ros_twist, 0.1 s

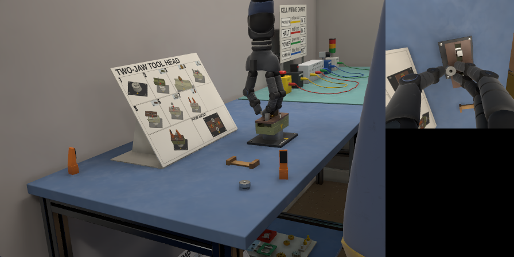R 805 -263 958, 0 0 -100, -98 -20 0, 17, tips 0 -21 177, 15 19 178, -15 18 178. Camera -172 577 1233, 83 -50 -25, -53 -85 -7

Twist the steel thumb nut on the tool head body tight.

twist: {linear: {x: -0.002, y: 0.000, z: 0.014}, angular: {x: 0.00, y: 0.00, z: 0.00}}
gripper: {position: 0.017}
thumb: {thumb_x: 0.000, thumb_y: 0.000, thumb_z: 0.000}
index: {index_x: 0.000, index_y: 0.000, index_z: 0.000}
middle: {middle_x: 0.000, middle_y: 0.000, middle_z: 0.000}
